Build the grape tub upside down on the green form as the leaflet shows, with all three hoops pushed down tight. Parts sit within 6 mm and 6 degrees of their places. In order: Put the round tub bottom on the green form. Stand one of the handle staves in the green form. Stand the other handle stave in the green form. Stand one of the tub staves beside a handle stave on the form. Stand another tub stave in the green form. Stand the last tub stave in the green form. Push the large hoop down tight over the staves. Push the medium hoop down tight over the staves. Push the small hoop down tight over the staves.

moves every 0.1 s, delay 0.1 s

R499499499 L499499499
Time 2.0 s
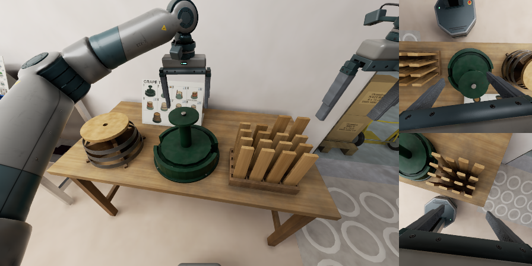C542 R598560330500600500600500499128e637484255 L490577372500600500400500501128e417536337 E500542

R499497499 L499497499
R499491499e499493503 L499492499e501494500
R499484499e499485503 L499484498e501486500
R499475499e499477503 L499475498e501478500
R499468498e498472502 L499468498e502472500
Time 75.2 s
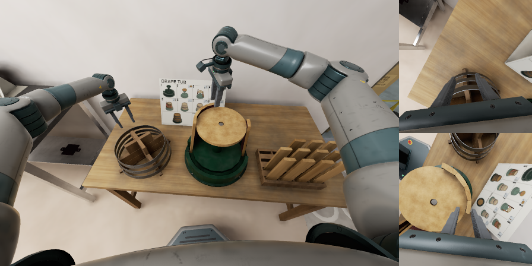C552 R521616386497599509471490595036e598560339 L397664395504600496579500561060e380572317 E495552

R579499464497509500500
R584502463497510500500
R586504461497510500500
R586507459496510500500e567501446
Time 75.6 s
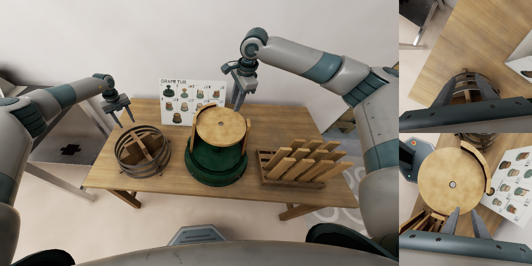C552 R543615376497600508480492598036e618560328 L396664395503600496579500561060e380572317 E495552

R586509459496510499500e565498441
R585512460496510499500
R584515461497510499500
R583516462497510499500
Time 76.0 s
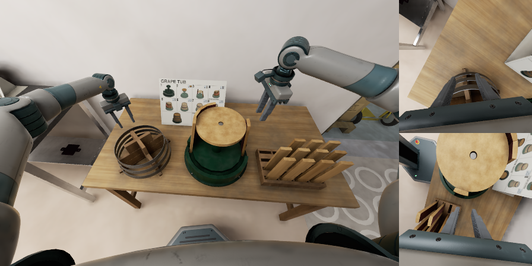C552 R571618364498600505491495600036e640560310 L396664396503600496579500561060e380571317 E495552

R581516462497510499500
R576517464497509499500
R568517468498508499500
R553522474498506499500
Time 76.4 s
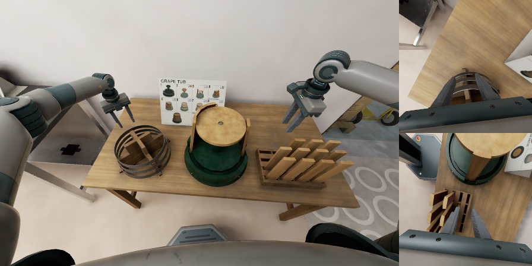C552 R596623352499600502502498600036e654559288 L396664396503600496579500561060e380571317 E495552

R537529483499504499500
R521532490
R509530495500501499500
R503522497
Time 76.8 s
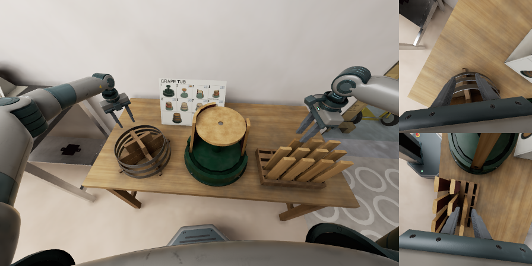C552 R611632346499600500507500600036e660559276 L396663396503600496579500561060e380572318 E495552

hold
hold
hold
hold
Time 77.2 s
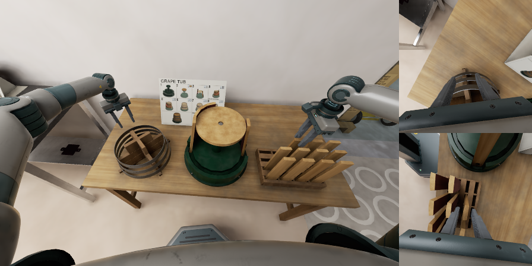C552 R612638345500600500508500600036e660560275 L396664396503600496579500561060e380571317 E495552

R499499499
hold
R498499499
R498499500
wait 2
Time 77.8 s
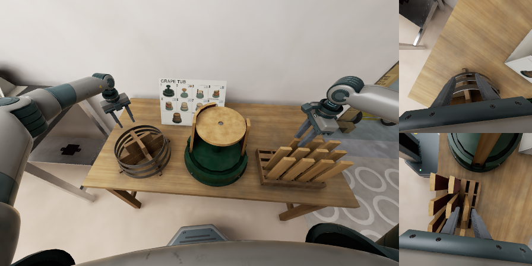C552 R611638345500600500508500600036e660560275 L396664396503600496579500561060e380571318 E495552

hold
hold
R499498499500500500464
hold
hold
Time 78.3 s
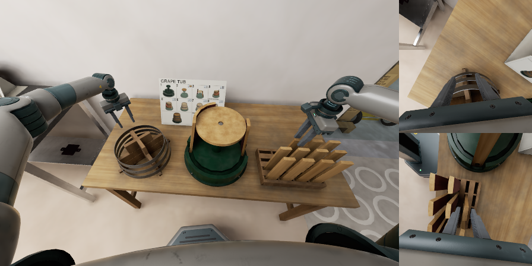C552 R611638346500600500508500600017e660560276 L396664396503600496579500561060e380571317 E495552

hold
R499491499
R499476499e500492502
R498462499
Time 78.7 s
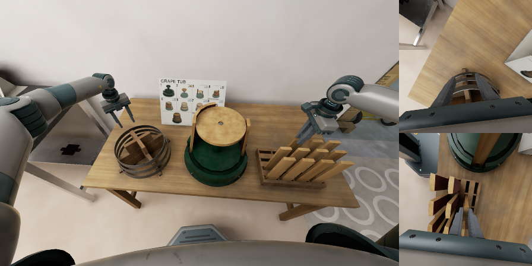C552 R611637345500600500508500600014e660560276 L396664396503600496579500561060e380571317 E495552

R497452500
R488453504
R474461512500501500500
R459471523500507500500
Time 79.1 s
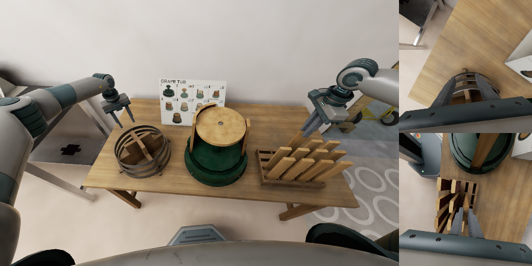C552 R609623347500600500508500600014e660557276 L396664396503600496579500561060e380572318 E495552

R449478534500518499500
R447484540501531499500
R451488542501541499500e464502559
R455491541502548499500
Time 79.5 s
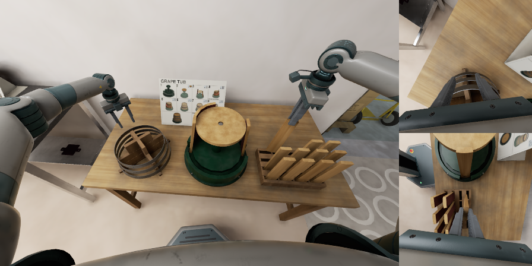C552 R595617357501600500529500596014e652558292 L396664396503600496579500561060e380572317 E495552

R458493539502551499500
R459493539503552499500
R460494539503553500500
R460495540503553500500
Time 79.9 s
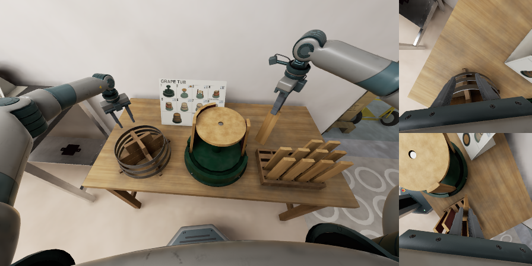C552 R581615370502600501575498566014e641559308 L396664396503600496579500561060e380572317 E495552

R459495541504553500500
R459495541504553500500e454498540
R459494540504553500500
R459494539504553501500
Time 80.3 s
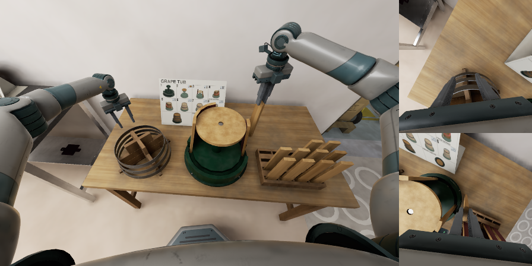C552 R569614384503600502599496513014e628559321 L396664395503600496579500561060e380571317 E495552

R458496537504553501500
R458497535504552502500
R458497532504552503500
R456497528503552504500
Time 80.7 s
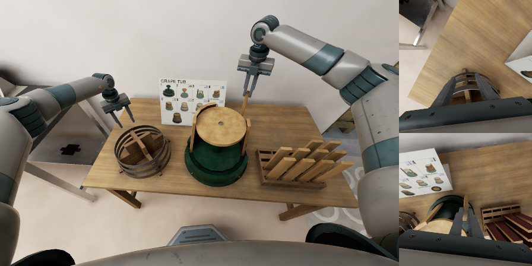C552 R556613396504600503590498457014e613559331 L396664395503600496579500561060e380571317 E495552

R454498524503553504500e452501521
R452499519503553504500e454501518
R451500513503553504500
R455502502502550504500
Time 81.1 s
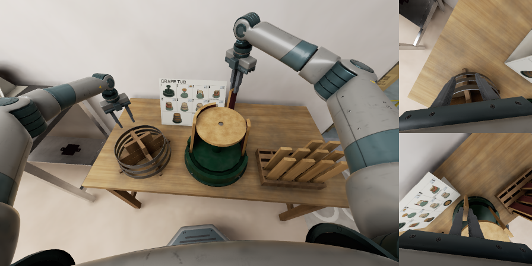C552 R541613404502600504551502414014e599559338 L396664395503600496579500561060e380571317 E495552

R462504489502547504500
R473506480501539503500
R483506477501529503500
R491505481500519502500
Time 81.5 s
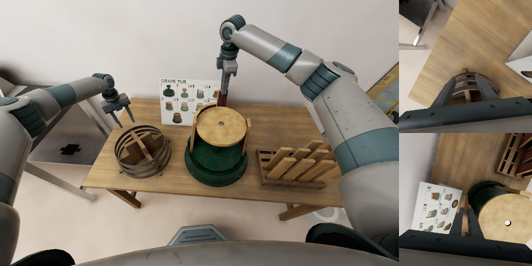C552 R530614402501600505504505400014e591562341 L397664395503600496579500561060e380571317 E495552

hold
hold
hold
hold
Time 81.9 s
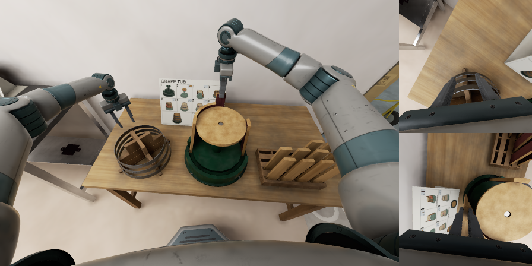C552 R528616398501600505492505400014e592564340 L396664395503600496579500561060e380571317 E495552

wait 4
R502498498
hold
hold
hold
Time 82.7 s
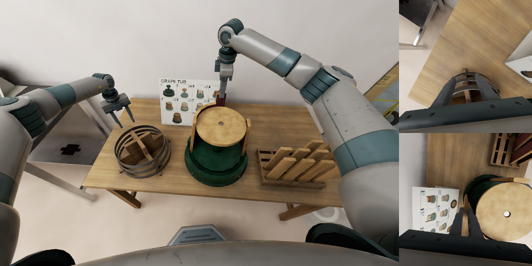C552 R528616398501600505492505400014e592565340 L396664395503600496579500561060e380571317 E495552

R501499499
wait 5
R501500493
R502503489501500500500
R502505485
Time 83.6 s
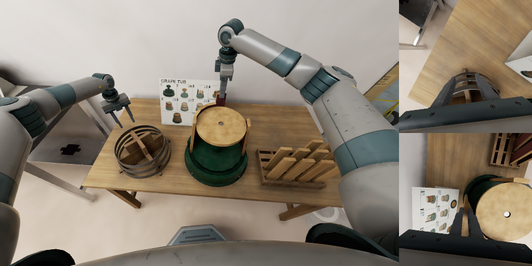C552 R528616398501600505492505400014e592565340 L396664395503600496579500561060e380571317 E495552

R501507485
R500510487501500501500e506506497
R499513490
R499513491502500500500
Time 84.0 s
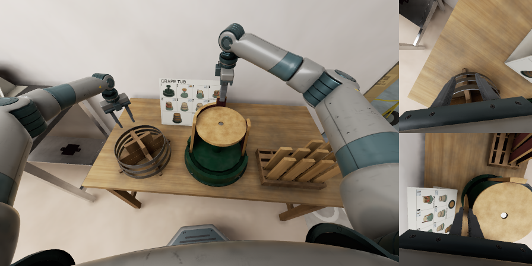C552 R528618394501600506492506401014e595567339 L396664395503600496579500561060e380571317 E495552

R499511492502500500500
R498508492503500500500
R499505493
R499502495502500500500
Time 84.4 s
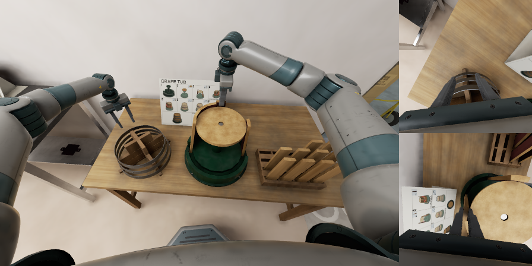C552 R528623392500600509492509401014e597569338 L396664395503600496579500561060e380571317 E495552

hold
hold
hold
R500499499500500500522
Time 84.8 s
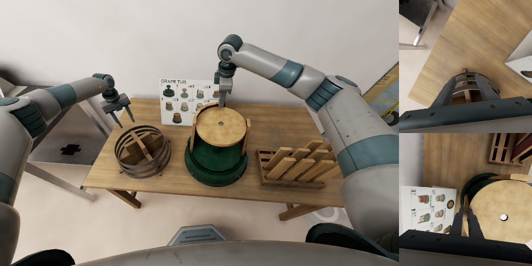C552 R527623391501599510492510401014e598570338 L396664395503600496579500561060e380571317 E495552

hold
hold
R501500498
R501498498
R501488497
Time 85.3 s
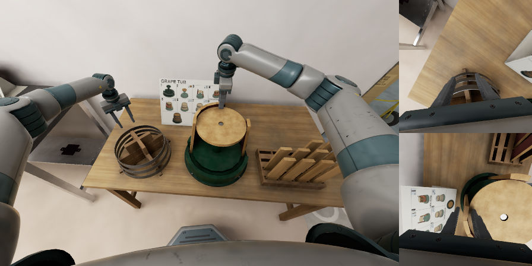C552 R527623391501599510492510401036e598570338 L396664395503600496579500561060e380571317 E495552

R503477496
R512474492
R523478486
R542486479499500500500
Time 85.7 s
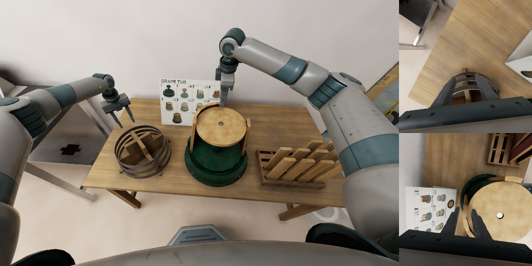C552 R529618389501599510492510401036e599568338 L397664395503600496579500561060e380571317 E495552

R558492472498500500500e552496475
R571498467
R578500464497500500500
R580504462
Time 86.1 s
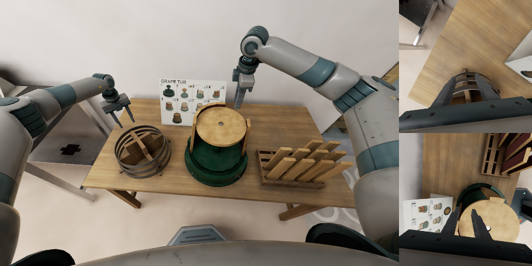C552 R547615381501600509492509401036e613566331 L396664395503600496579500561060e380572317 E495552

R581506462497500500500
R581509463497500500500
R581510464496500500500
R580511464
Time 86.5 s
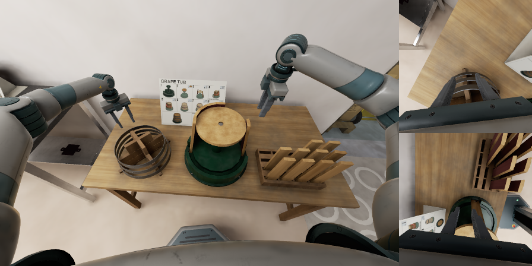C552 R572618370500600507492507401036e634567314 L396664396503600496579500561060e380572317 E495552

R580511463497500500500e547491438
R580511464497500500500e543487437
R580511463
R579511464497500500500
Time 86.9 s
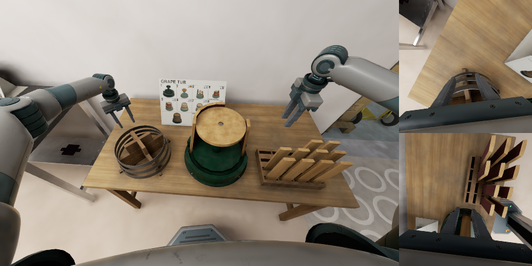C552 R598622359500600503492503400036e651564294 L396664396503600496579500561060e380572317 E495552

R576512465
R569513469498501500500
R558516473498500499500
R542523481
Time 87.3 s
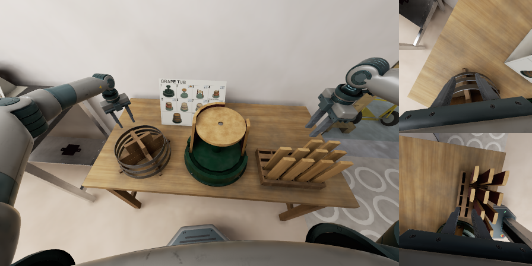C552 R621626348499600501492501400036e660559273 L396664396503600496579500561060e380572318 E495552

R525529487499500499500
R513530493
R505525496
R501515498
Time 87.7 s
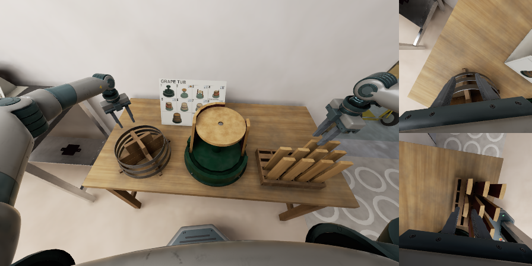C552 R630635344500600500492500400036e663558266 L396664396503600496579500561060e380572318 E495552

hold
R499502499
hold
hold
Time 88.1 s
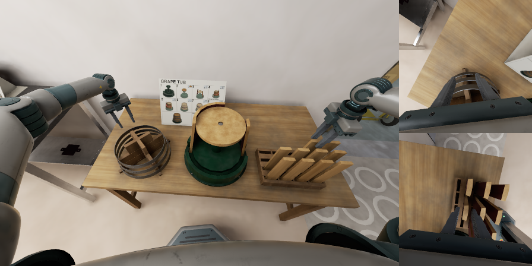C552 R630638344500600500492500400036e663559266 L396664396503600496579500561060e380572318 E495552

hold
hold
hold
R498498499
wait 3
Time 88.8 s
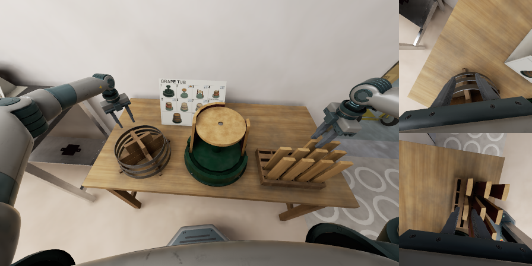C552 R630638344500600500492500400036e663559266 L396664396503600496579500561060e380572318 E495552

hold
R499499499500500500464
hold
hold
hold
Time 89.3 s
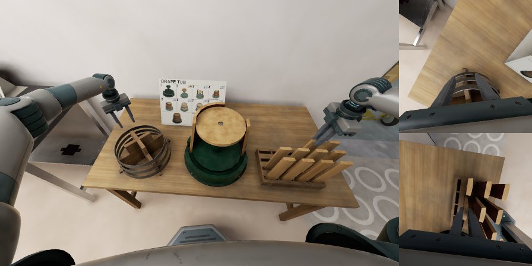C552 R630638344500600500492500400014e663559266 L396664396503600496579500561060e380572318 E495552

R499491498
R499476498
R498462499
R497452499
R487454501
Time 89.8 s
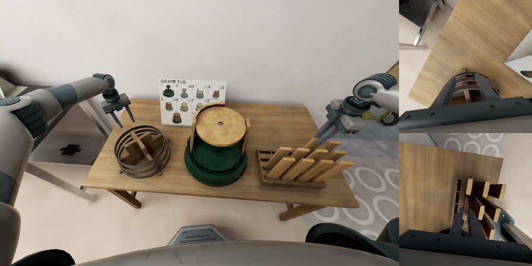C552 R630633344500600500492500400014e663558265 L396664396503600496579500561060e380572317 E495552

R471461505
R454471511500495500500e489506535
R441478519500488500500e482510550
R437484526500476500500e478512556
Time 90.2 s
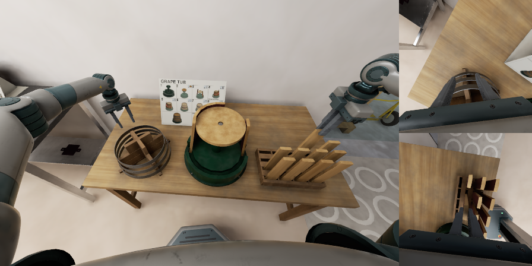C552 R623620346500600500493500400014e662557270 L396664396503600496579500561060e380572318 E495552

R440489532501464500500e474513558
R446493535501455499500e471513557
R450494536501451499500e469510555
R452495537501449499500
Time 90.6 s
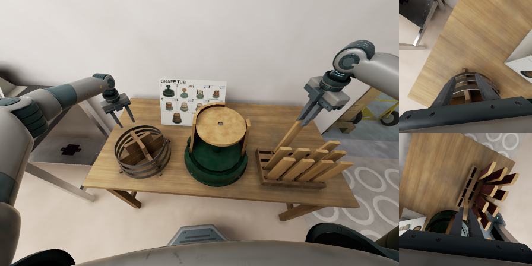C552 R604617355500600500526500403014e655561287 L396664396503600496579500561060e380572317 E495552

R452496537501448499500
R452496538502448499500
R452496537501448499500
R452495537501447498500
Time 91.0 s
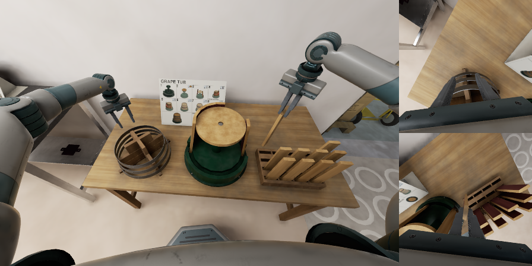C552 R589616368501600501574500432014e644564303 L396664396503600496579500561060e380572317 E495552

R453495537501447498500
R453495537501447498500e455496543
R452495537501448498500
R453496537501448498500
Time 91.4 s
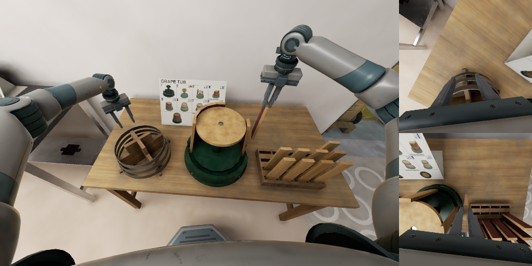C552 R574615380502600502599499484014e631564318 L396664396503600496579500561060e380572317 E495552

R453495537501448498500
R454496536501447497500
R453496533501447497500
R455499523501450497500
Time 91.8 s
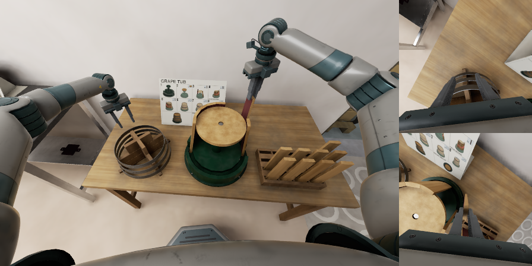C552 R560614392502600503591497541014e617562329 L396664395503600496579500561060e380571317 E495552

R458502507501455498500e466496518
R466504494501463499500
R475505486500472499500
R484504487500482500500
